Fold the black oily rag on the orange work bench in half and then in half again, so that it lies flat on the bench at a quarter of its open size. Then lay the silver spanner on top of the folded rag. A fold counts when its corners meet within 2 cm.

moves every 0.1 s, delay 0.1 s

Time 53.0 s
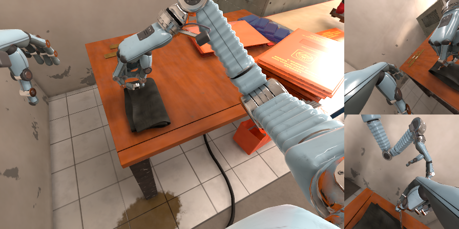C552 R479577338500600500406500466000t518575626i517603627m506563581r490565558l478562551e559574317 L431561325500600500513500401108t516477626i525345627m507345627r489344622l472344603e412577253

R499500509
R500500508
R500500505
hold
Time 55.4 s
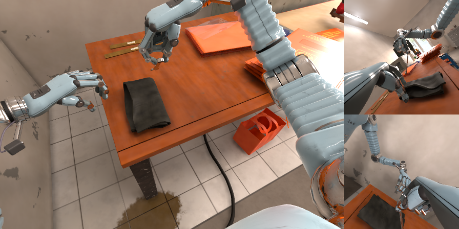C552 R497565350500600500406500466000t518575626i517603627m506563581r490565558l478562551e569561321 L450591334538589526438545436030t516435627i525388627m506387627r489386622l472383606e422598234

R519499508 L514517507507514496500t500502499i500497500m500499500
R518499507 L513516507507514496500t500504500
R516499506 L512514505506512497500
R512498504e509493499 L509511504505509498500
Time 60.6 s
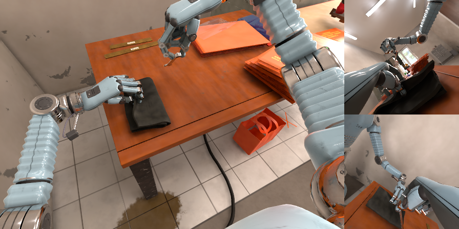C552 R507564354500600500406500466000t518575626i517603627m506563581r490565558l478562551e577556319 L473604348551582526427557463000t515420624i524406627m506406626r489410622l473407606e433593253

L497499507500505500500
L497499507500504500500
L498498508500504500500
L498498507500504501500
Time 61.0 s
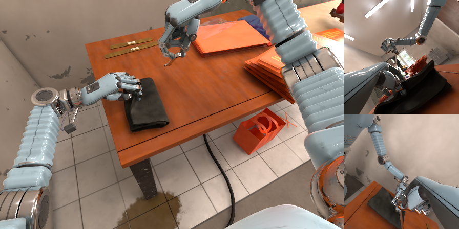C552 R507564354500600500406500466000t518575626i517603627m506563581r490565558l478562551e577556319 L472604351553582522425558468000t515420625i524406627m506406626r489410622l473407606e433587260

hold
L499500501500501500500
hold
hold
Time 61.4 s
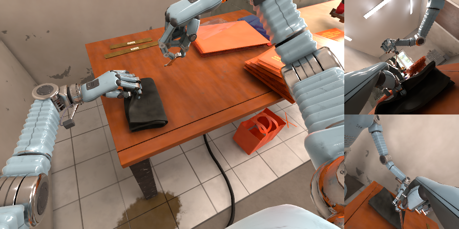C552 R508564354500600500406500466000t518575626i517603627m506563581r490565558l478562551e577557319 L472604353554582520424558471000t515420625i524406627m506406626r489410622l473407606e433583265

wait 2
Lt502484495i498511496m500506498r500499500l500499500
L500500499t502491498i500502498m500499500r500492501l499493501
Lt501506502i501489500m500488501r500489501l499488502
Lt501514502i501482501m500485501r500484500l500484501
Lt501517501i500482500m500483500l500487500
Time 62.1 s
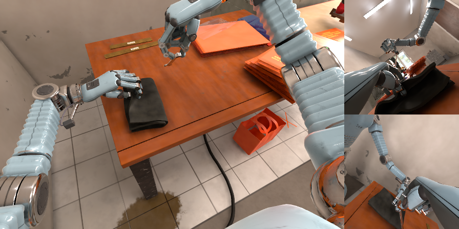C552 R507564354500600500406500466000t518575626i517603627m506563581r490565558l478562551e577556319 L472604352554582520424558470001t515420625i525403627m506402627r489403623l472400607e433583265

Lt500510500i500490500m500491500r500489499l501489498
Li500497500r500493499
Li500501500
Lt500499498r500498500
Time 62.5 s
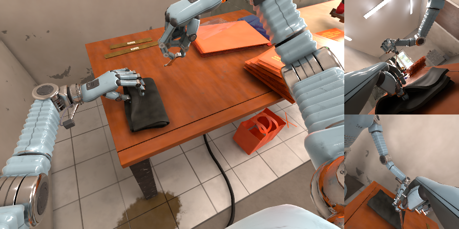C552 R507564354500600500406500466000t518575626i517603627m506563581r490565558l478562551e577556319 L472604352554582520424558470031t516434629i525386627m506387627r489388622l472385606e433582265

Lt500499499
hold
L500501500t500501500
hold
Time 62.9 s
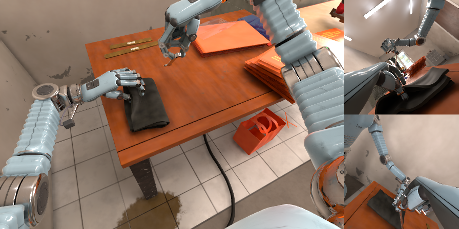C552 R507564354500600500406500466000t518575626i517603627m506563581r490565558l478562551e577556319 L472604352554582520424558470031t516434627i525387627m506387627r489387622l473384606e433582265

hold
L500500499
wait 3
R495499495 L490500496
R489499490 L480499492
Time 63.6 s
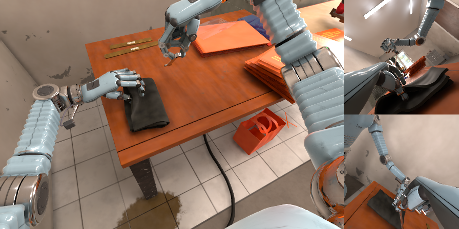C552 R507564354500600500406500466000t518575626i517603627m506563581r490565558l478562551e577556319 L472605352554582520424558470032t516435627i525387627m506387627r489387622l473384606e433582265

R485499487 L474497488500499501500
R484499485 L472493486499498502500
R480499481 L471487483498495503500
R477499478 L470480481498493504500
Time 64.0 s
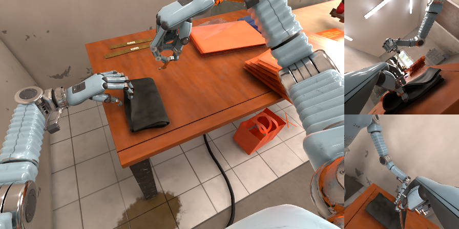C552 R502564349500600500406500466000t518575626i517603627m506563581r490565558l478562551e576558319 L461603348552583521423556469032t516435627i525387627m506387627r489387622l473384606e427584261

R475498477 L470477479497492505500
R475498477 L471477479497492505500
R476499478 L471477480497492504500
R477499479 L473478481497493504500
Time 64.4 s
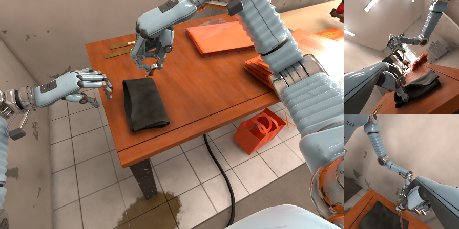C552 R491564339500600500406500466000t518575626i517603627m506563581r490565558l478562551e572561320 L447594339543587523424549457032t516435627i525387627m506387627r489387622l473384606e418588248

R481499482 L478482484498494504500
R486499487 L484487488499495503500e486496486
R493499493 L492493494499498501500
hold
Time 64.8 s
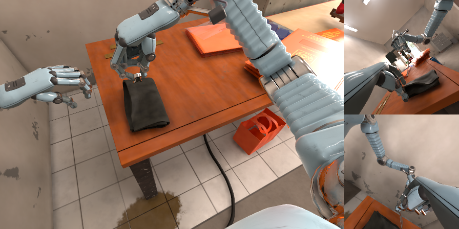C552 R482564331500600500406500466000t518575626i517603627m506563581r490565558l478562551e568562321 L437586332535591524426542448032t516435627i525387627m506387627r489387622l473384606e411587239

hold
hold
R501501497 L507505508502498498500
R502503494 L516512517505496495500
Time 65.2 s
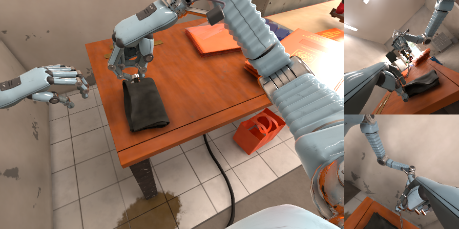C552 R482564331500600500406500467000t518575626i517603627m506563581r490565558l478562551e568562321 L436586332535591524426542448032t516435627i525387627m506387627r489387622l473384606e410586239

R504505492 L522517524507494492500
R504505490 L525519528508493491500
R504505490 L527520528508493491500
R504505491 L527519528507493492500
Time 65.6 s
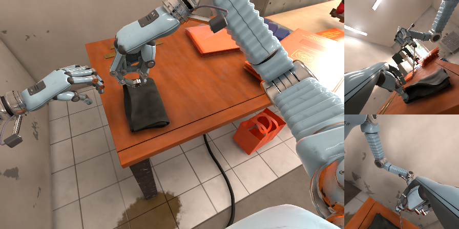C552 R483566327500600500406500466000t518575626i517603627m506563581r490565558l478562551e570564319 L445592342542584535435555447032t516435627i525387627m506387627r489387622l473384606e420593242

R503504492 L525516526506494494500
R501503495 L522511523504496495500
R501501497 L519506519503497497500e511500510
L516503516e502497508
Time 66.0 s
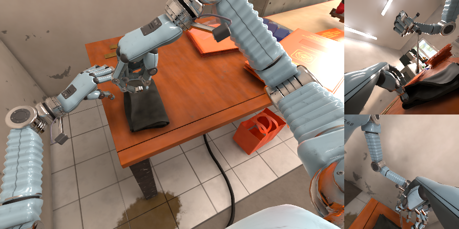C552 R484568324500600500406500467000t518575626i517603627m506563581r490565558l478562551e572566317 L457599354548575545446566447032t516435627i525387627m506387627r489387622l473384606e433597247

L513502513e502496508
L511501512e501495508
R500500499 L511501511e499494508
L510501509e500495507
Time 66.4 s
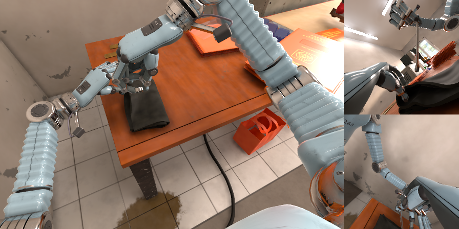C552 R484568324500600500406500466000t518575626i517603627m506563581r490565558l478562551e572566317 L463600361547574547448567447032t516435627i525387627m506387627r489387622l473384606e434595251

L506500505
L502500501
L500499500
hold
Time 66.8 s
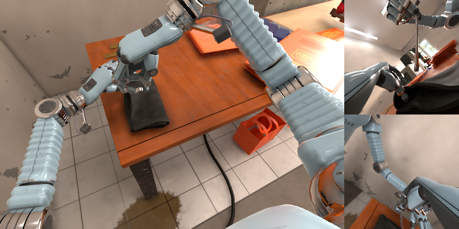C552 R484568324500600500406500466000t518575626i517603627m506563581r490565558l478562551e573566317 L466601364547575547447567447032t516435627i525387627m506387627r489387622l473384606e434594253

hold
hold
Lt500496501i500505500m500505500r500505500l500505500
hold
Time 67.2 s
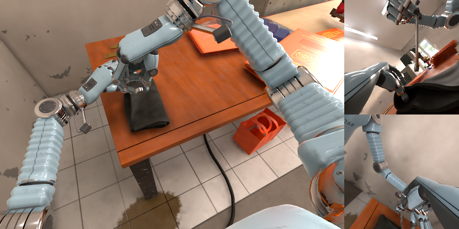C552 R484568324500600500406500466000t518575626i517603627m506563581r490565558l478562551e573566317 L466600364547575547447567447032t516435627i525387627m506387627r489387622l473384606e434594253

Li500505500m500505500r500505500l500505500
Lt500494499i500505500m500505500r500505500l500505500
Li500505500m500505500r500505500l500505500
Li500505500m500505500r500505500l500505500
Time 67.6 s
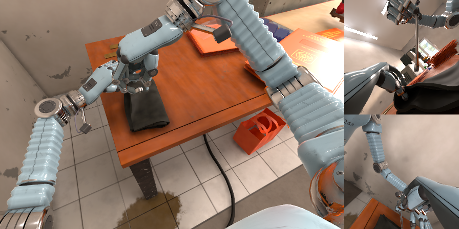C552 R484568324500600500406500466000t518575626i517603627m506563581r490565558l478562551e573566317 L466600364547575547447567447020t516430628i525393627m506393627r489393623l472390606e434594253

Li500505500m500505500r500505500l500505500
Li500505500m500505500r500505500l500505500
Lt500494499i500505500m500505500r500505500l500505500
Lt500495499i500505500m500505500r500505500l500505500
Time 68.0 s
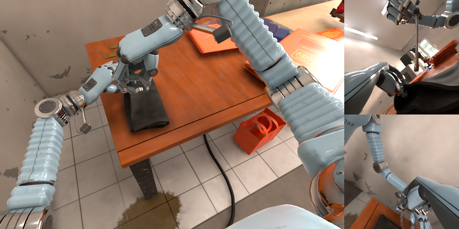C552 R484568324500600500406500466000t518575626i517603627m506563581r490565558l478562551e573566317 L466600364547575547447567447009t516425627i525400627m506399627r489399623l472397606e434594253

Li500505500m500505500r500505500l500505500
Rt501519492 Lt500503500i500506500m500505500r500505500l500505500
Lt500508502i499506500m500506500r500505500l500505500
Li499506499m500506499r500504500
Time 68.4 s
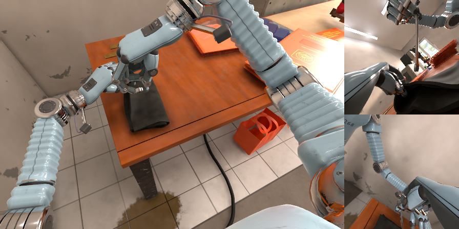C552 R484568324500600500406500466000t518575627i517603627m506563581r490565558l478562551e573566317 L466600364547575547447567447002t516423626i526405628m507404628r489406623l472403606e434594253

Lt500495499i499503499m500501499
Lt501485495i499505497m500502498
Lt502479492i498509496m499503498
Lt502479491i497511496m499506498
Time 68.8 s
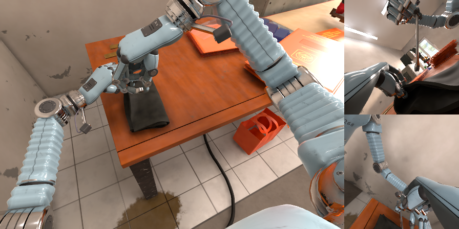C552 R484568324500600500406500466000t519574627i517602627m506563581r490565558l478562551e573566317 L466600364547575547447567447001t516425627i525409627m507407627r489410622l472407606e434594253

hold
hold
hold
L501502503500502500500
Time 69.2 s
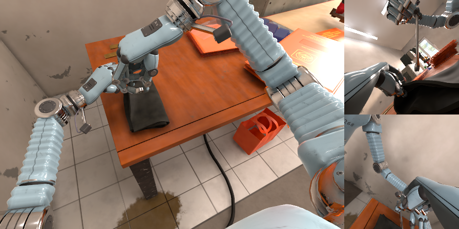C552 R484568324500600500406500466000t519574627i517602627m506563581r490565558l478562551e573566317 L466600364547575547447567447000t516423627i524409627m506406627r489410622l472407606e434594253

L501504507500503500500
L501505508500503500500
L502505507500504500500
L502505507500504500500
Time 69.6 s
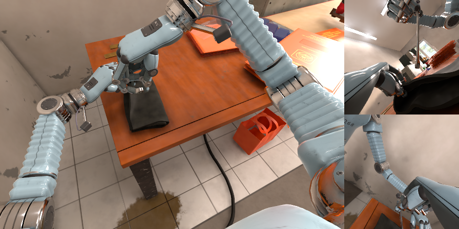C552 R484568324500600500406500466000t519574627i517602627m506563581r490565558l478562551e573566317 L466602366549574545446567449000t516423626i524409627m506406627r489410622l472407606e435591257

L501504507500503500500
L501502504
hold
hold
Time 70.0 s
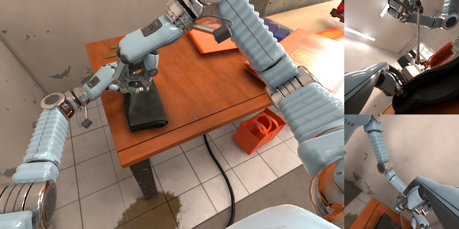C552 R484568324500600500406500466000t519574627i517602627m506563581r490565558l478562551e573566317 L467604369551574543444567452000t516423626i524409627m506407627r489410622l472407606e436586263

hold
hold
hold
hold
